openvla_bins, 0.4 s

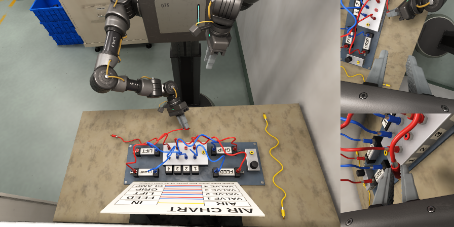R 77 65 1016, 42 90 12, -58 16 80, 12. L 140 -188 728, -10 58 81, -6 -82 57, 30. Base. Camera 1048, -11 -49 -87

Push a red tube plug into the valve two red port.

121 140 123 81 51 164 1 128 128 128 128 128 128 69 128 128 128
